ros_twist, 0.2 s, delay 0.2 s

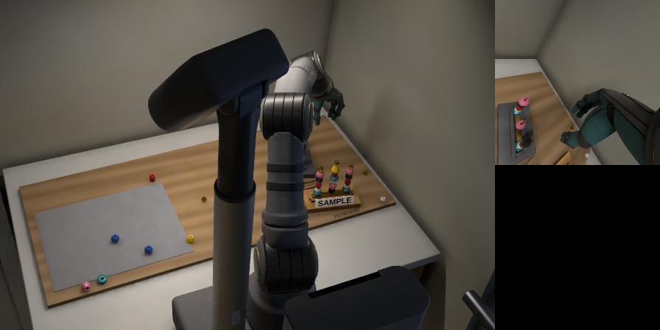R 496 -317 186, -1 3 -100, 26 -96 -3, 36, tips 13 15 105, 20 64 105, 6 64 105. Base. Camera -589 386 1160, 68 -31 -67, -38 -92 5

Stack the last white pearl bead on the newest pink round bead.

twist: {linear: {x: -0.182, y: -0.120, z: -0.113}, angular: {x: -0.02, y: -0.06, z: 0.62}}
gripper: {position: 0.037}
thumb: {thumb_x: 0.000, thumb_y: 0.000, thumb_z: 0.000}
index: {index_x: 0.000, index_y: 0.000, index_z: 0.000}
middle: {middle_x: 0.000, middle_y: 0.000, middle_z: 0.000}
cmd_vel: {linear: {x: 0.000, y: 0.000}, angular: {z: 0.00}}
